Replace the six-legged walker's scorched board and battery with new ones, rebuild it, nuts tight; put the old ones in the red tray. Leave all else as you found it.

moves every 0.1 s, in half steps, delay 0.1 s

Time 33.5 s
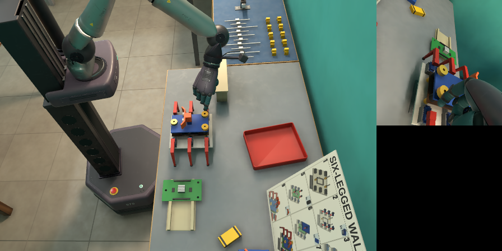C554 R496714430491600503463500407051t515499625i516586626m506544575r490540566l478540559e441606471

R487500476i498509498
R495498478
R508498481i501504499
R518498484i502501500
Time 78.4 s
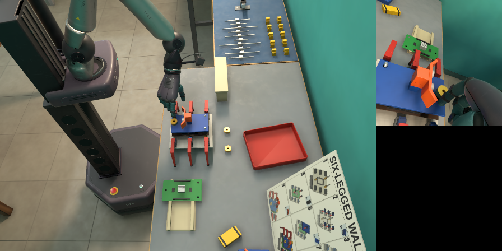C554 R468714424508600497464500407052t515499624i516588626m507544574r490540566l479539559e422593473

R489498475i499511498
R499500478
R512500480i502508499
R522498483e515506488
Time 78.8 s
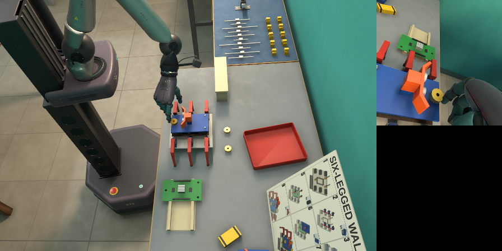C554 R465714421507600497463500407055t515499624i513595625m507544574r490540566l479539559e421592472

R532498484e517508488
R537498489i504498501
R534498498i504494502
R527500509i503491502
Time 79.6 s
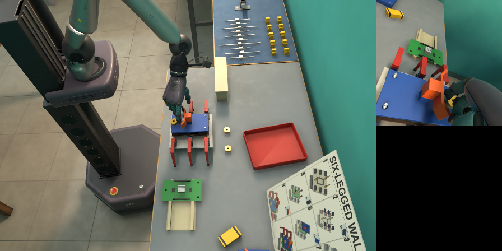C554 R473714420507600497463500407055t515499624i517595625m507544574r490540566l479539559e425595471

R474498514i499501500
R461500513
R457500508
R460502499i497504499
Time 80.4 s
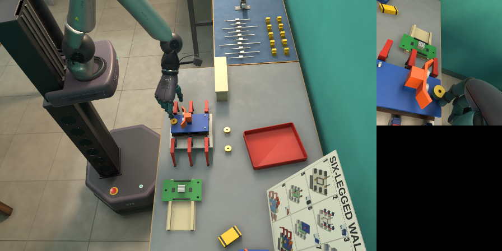C554 R465714423507600497463500407052t515499624i514589626m507544574r490540566l479539559e421592472

R514500480
R526500482i502505499
R534500483
R537498489i504498501
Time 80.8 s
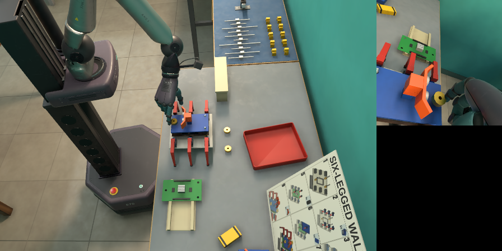C554 R466715420507600497462500407057t515499624i511599624m507544574r490540566l479539559e422593471

R532498500i505494502
R524500511i504491503
R514500516i502491503
R506500517i501493502
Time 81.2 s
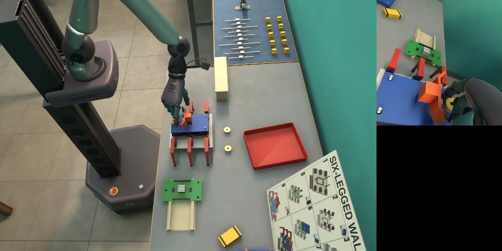C554 R472714419507600497462500407058t515499624i515600624m507544574r490540566l479539559e425595471

R496498515i499497501
R488500514i499500500
R474498514
R461498513i498501499
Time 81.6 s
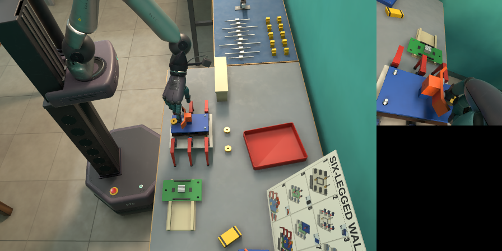C554 R472715422507600497463500407054t515499624i516593626m507544574r490540566l479539559e425595472

R457500508i497501499
R460502499i497505498
R472500488i496508498
R479500479i497509498
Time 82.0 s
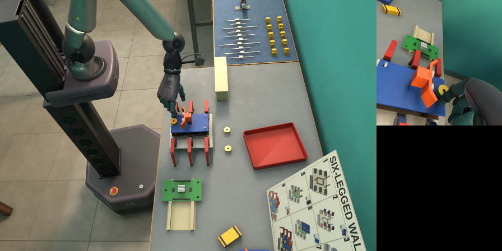C554 R468714424508600497464500407052t515499624i516588626m507544574r490540566l479539559e422593473

R489498475i497510498
R499500478i500507499e504500485
R514500482
R520500485i502501500
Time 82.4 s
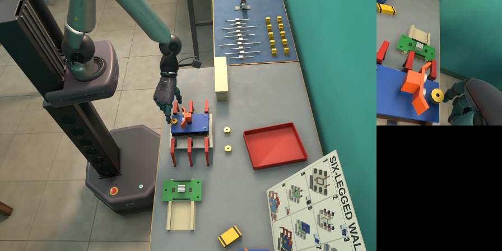C554 R465714421507600497463500407057t515499624i512598624m507544574r490540566l479539559e421592472

R519498489i502498501
Ri502495502
Ri502492502
Ri501491502
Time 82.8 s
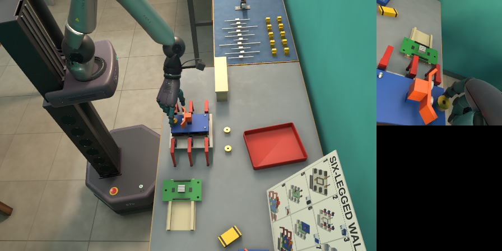C554 R468714419507600497462500407059t515499624i514602624m507544574r490540566l479539559e423593470

Ri501490502
Ri501489502
Ri501488502
Ri501487502
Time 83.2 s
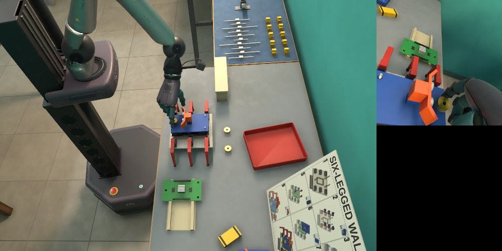C554 R468714418507600497462500407058t515499624i515601624m507544574r490540566l479539559e423593470

Ri500486502
R501500506i500485502
R510500503i500484502
R522500501i500484502
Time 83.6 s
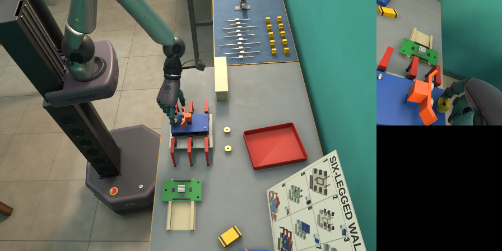C554 R468714418507600497462500407057t515499624i516599624m507544574r490540566l479539559e423593470

R527500507i500483502
R522500515i499484502
R513498519
R506496517i499505500
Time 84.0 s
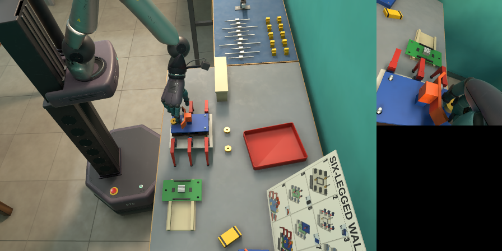C554 R472715419507600497463500407049t515499624i516584626m507544574r490540566l479539559e425594470

R500496514i499511499
R492498513i499511499
R478498515i500507499
R464498517
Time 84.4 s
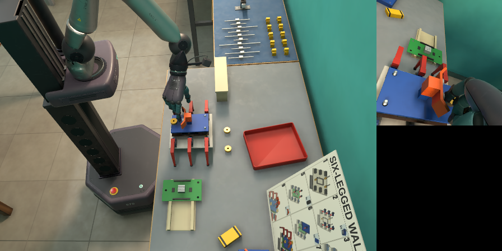C554 R472714422507600497463500407053t515499624i515591626m507544574r490540566l479539559e425594471

R459498509
R464500501i499505499
R474500489i499508498
R481500480
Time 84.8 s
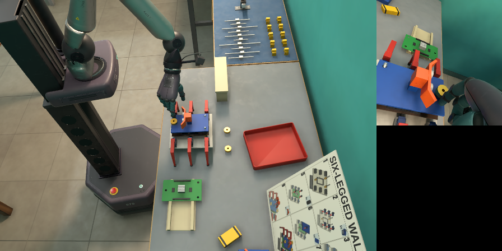C554 R467714424507600497463500407052t515499624i515589626m507544574r490540566l479539559e421592472

R491500477i501506499
R497500480
R510500483
R520500483
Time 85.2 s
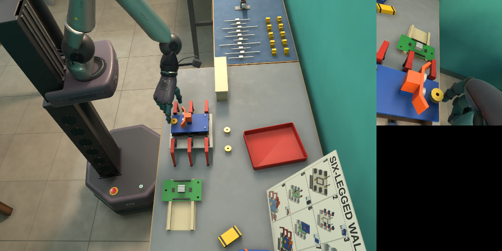C554 R465714421507600497462500407057t515499624i514598624m507544574r490540566l479539559e421592471

R517498476i502497501
R508498469i502494502
R499498474i502492502
Ri500495501
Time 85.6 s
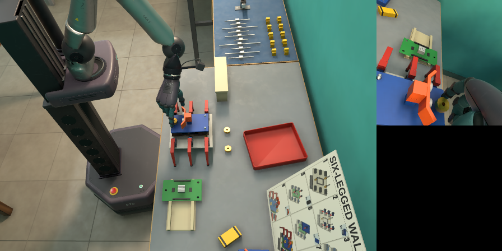C554 R467714417507600497463500407057t515499624i515599625m507544574r490540566l479539559e423593470

hold
Ri499500500
R498500498
Rt500503500i499497500
R497500494503500506500t500512500i500489500
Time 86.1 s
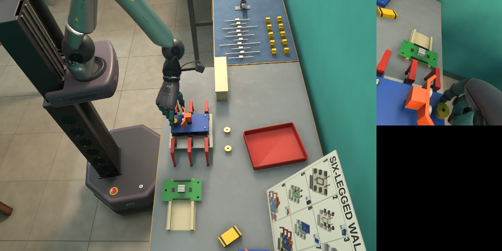C554 R467714415507600497463500407055t515499624i515594626m507544574r490540566l479539559e423593470

R496498488506500513500t500512500
R491498481506500513500t500511500i500490500
R489496475t500510500i500505500
R487496476t500510500i500507500
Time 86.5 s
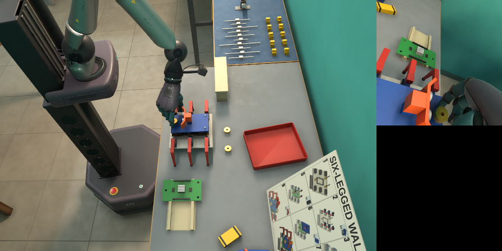C554 R466714413501600500463500407036t515512624i515583626m507544574r490540566l479539559e424594468

R489496477t500509500
R492498485t500498500i500492500m500500499
Rt500499500i500499500m499500500
Rt500502500i500490500
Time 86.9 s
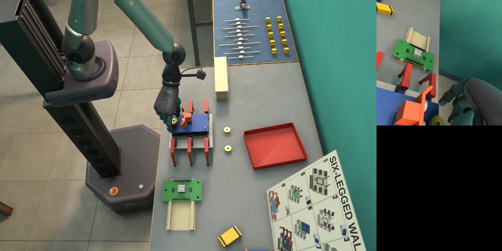C554 R465714410500600500463500407031t515519625i515586626m507544574r490540566l479539559e424594466

Rt500503500i500490500
Rt500503500i500491500
Rt500499500i500494500
Rt500506499i500496499m501500499
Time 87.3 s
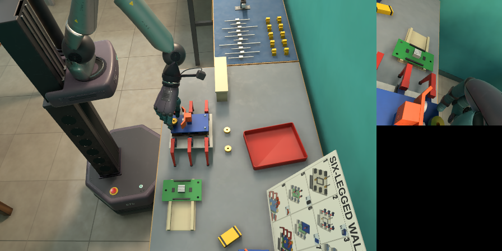C554 R465714410500600500463500407025t515521625i515577626m506544574r490540566l479539559e424594466

Rt500502500i500495500m501500500
Rt500503499i500495499
R496500501t500499500i500499500
R494500501500500502500i500499500
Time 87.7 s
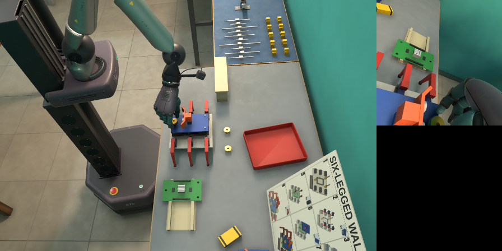C554 R465714410500600500463500407019t515524624i515572625m507544574r490540566l479539559e424594466

R494500501
hold
hold
Rt500502500i500496500
Rt500504500i500494500
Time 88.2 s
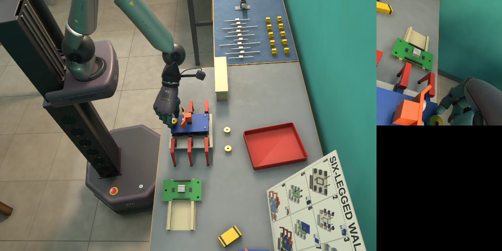C554 R464714410499600500463500407020t515523624i515572626m507544574r490540566l479539559e424594466

hold
Rt500504501i500494500
Rt500503500i500494500
Rt500504500i500499500
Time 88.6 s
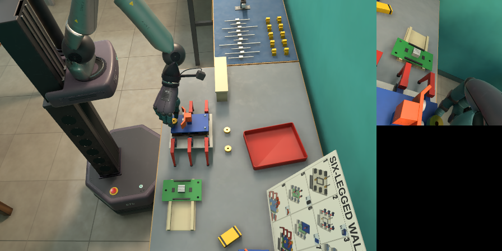C554 R464714410499600500463500407012t515527625i515566626m507544574r490540566l479539559e424594466

Rt500505499
Rt500504499i501493498
Rt500507498i501488497m500500498r500501498l500500498
Rt501510497i502484495m500500497r500500497l501500497
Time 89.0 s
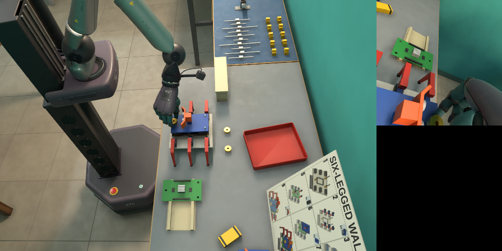C554 R464714410499600500463500407010t515529624i515565626m507544574r490540566l479539559e424594466

Rt501511497i502485496m500500497
Rm500500497r500500497l501501497
Rt500507498i502490497m500500497r500500497
Rt500504499i501493498m500500497l500500498
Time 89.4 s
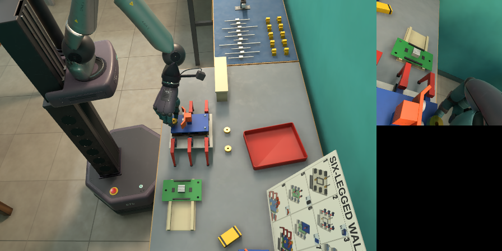C554 R464714410499600500463500407009t516530624i515564626m507544570r490540562l479540556e424594466

Rm500500497r500501497l500500498
R498500500500490500500t500506499i501492498m500500497r500501498l500501498
R498500500500476500500
R496498501500464500500t500507499i502491498r499501499
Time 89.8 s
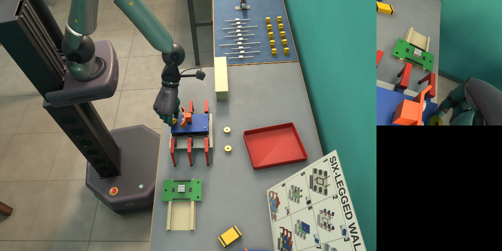C554 R464714410499600500466500406010t515529624i515564626m507544567r490541559l479540553e424594466

R496498501500460498500t500505499i501492498m500500499
R496498501500460498500i501493499e473486495
R496500501500460500500i501492498m499500500
R498498500500460500500t500506498i501491498
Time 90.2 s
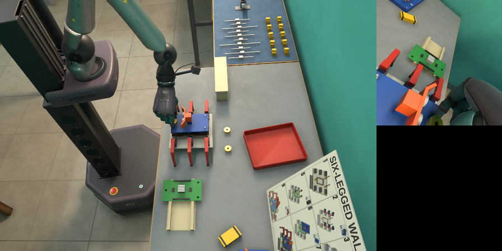C554 R464714410500600500489500401010t516529624i515564626m507544566r490542558l479541553e420592467

R498498500500460500500t500508498i501490497
R498494500500470500500t500509498i501489497m500501498r500501499l500500499
R498490500t500508498i502490497r500501498l500501499
Rt500508498i502489497
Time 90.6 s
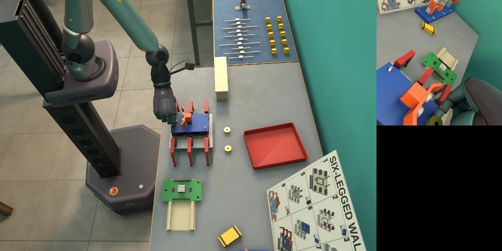C554 R464713410499600500511500401010t516530624i515564626m506545565r490542558l478541552e417590466

Rt500507498i502490497m500500499l500501499
Rt499505499i500494499
Rm500500501r500500501l501499501
Rt500506499m500499502r500500502
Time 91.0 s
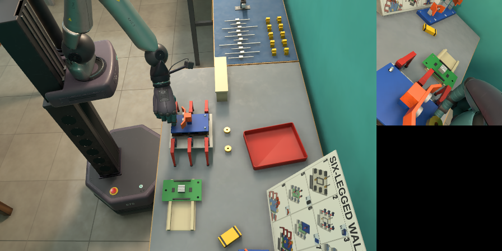C554 R464713410499600500512500401011t515528624i515563626m506545563r490542557l478542551e415589466

R500496498i501494498m500499503l501499502
R500482500
R500462502
R513440506
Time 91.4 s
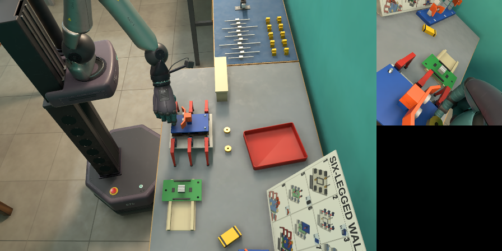C554 R464711410499600500512500401010t515529625i515563626m506544566r490542559l479541553e415589466

R532428512
R564440524
R591466534500500500500
R606504543
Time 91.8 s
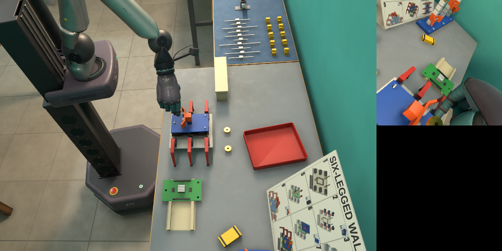C554 R471700413500600500512500401010t515529625i515564626m506544566r490542559l479541553e408586466

R611532546498500500500
R606554543t501507498i501493498
R602566539t501506499i501494499
R593578532t501507498i501493498e600566507
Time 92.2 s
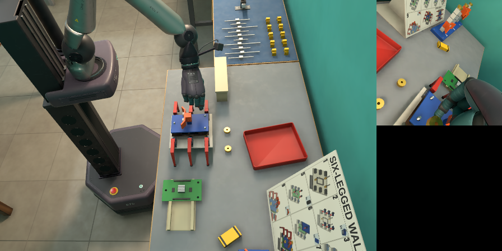C554 R491706420499600499511499401010t515529624i515563626m506544566r490542559l479541553e422592468

R585584531t500508498i501491498m500501499e594572508
R574594529t500509498i501490497r500500499l500500499e590576510
R566600528t500510497i501489497m500501498r500500498e586582513
R551596522498500500500t500511497i501488496m500500498r500501498l500501498e574578512
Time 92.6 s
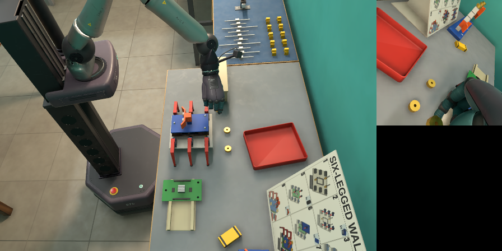C554 R505719425499600499512499401010t516529624i515563626m506544565r490542559l479541553e439605470

R536588513m500500498r500501498
R519572506i502488496
R506556501
R500532500t500510497i501490497
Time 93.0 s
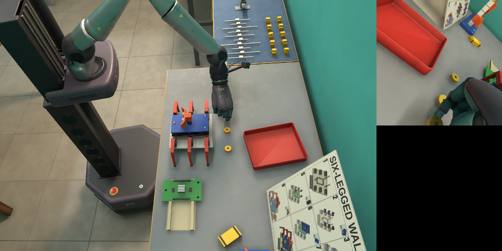C554 R513737428498600498511498401009t516529624i515563625m506545563r490543556l478542551e451618472

R498514500t500506499i501494499
Rt500505499i501495499m500500501r500500501l500499501
Ri501494499m500500502r500499502
Rt500506499i501492498
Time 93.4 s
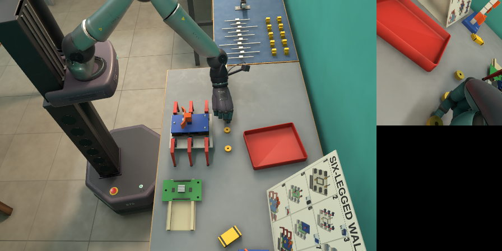C554 R513740428499600498512498401010t515529624i515564626m506545563r490543557l478541552e453620472

R498498500t500508498i501490497
Rr500500499
Rt501508498m500500499r500501499
R498500498l501501499
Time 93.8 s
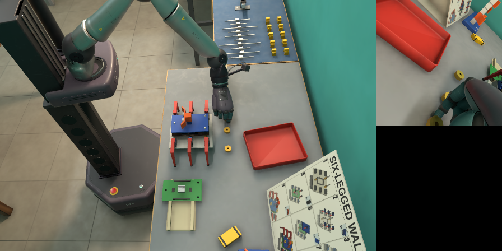C554 R513740428499600498512498401010t515529624i515563626m506544565r490542558l478541552e453620472

Rt501507498i502491498l500501499
Rt500504499i500496499
Rt499500500i500501500m500500501r500499500l500499501
Rt500498500i500503500l500499501
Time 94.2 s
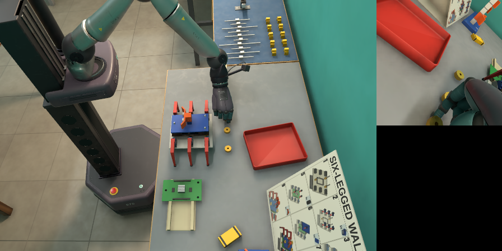C554 R513740428499600498512498401010t515529624i515563626m507544564r490543557l478542551e453620472

Rt500496500i500504500
Rt500492500i500507500m500500502r500500502l500500502
Rt500491500m500498504r500499504l500500503
Rt500492500m500498505r500499503l501499503
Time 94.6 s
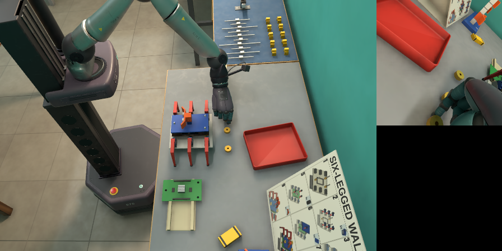C554 R513740428499600498511498401017t515525624i515570626m507544566r490542558l478541553e453620472

Rt500494500i500500499m500500506r500497504
R498488500i500499500m500501505r500498503l500500502
R498470498t500497501m500501504r500499503l500500502
R489448493t500502500r500500502
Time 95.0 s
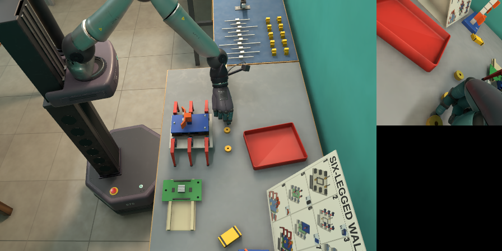C554 R513739428498600498512498401024t515519624i515571625m507543572r490539563l478540556e453620472

R478434489502502498500t500504501r500501503l501499503
R463420479502504498500t500504500r500501502l500500502
R446412471502508500500l500500501
R433408462500508500500l500500501
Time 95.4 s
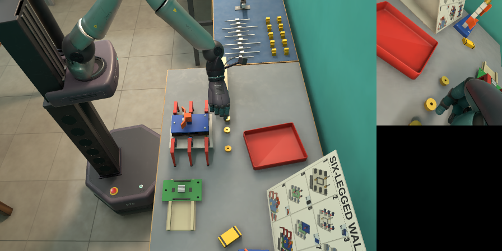C554 R510729427499600498511498401022t515521625i515571626m507544574r490540566l478539559e447612471

R426410457500510500500t500501500
R420414456502510500500e420434476
R417418454502510500500e416438475
R413426455502510500500
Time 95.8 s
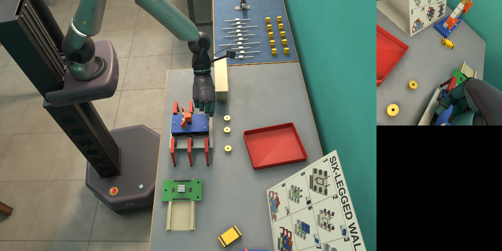C554 R496711419500600499504499400020t515522625i515571626m507544574r490540566l478539560e433600469

R413434453500512500500
R422462460500510500500
R441496467502508500500
R463526481
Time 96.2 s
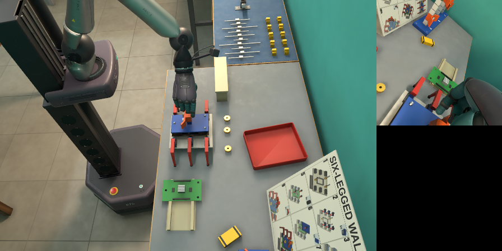C554 R481701411501600499498499400020t515522625i515571626m507544574r490540566l478539560e419591466

R482540488
R494536497
hold
hold
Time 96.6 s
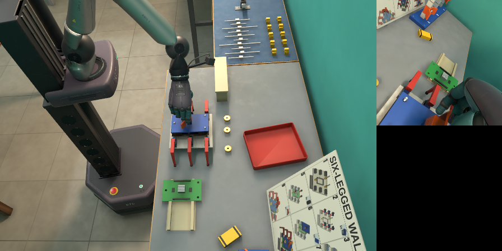C554 R478707409500600500497500400020t515522625i515571626m507544574r490540566l478539560e421592465

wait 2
Rt500501500i500497500
Rt500505500i500493500
hold
Rt500505500i500493500
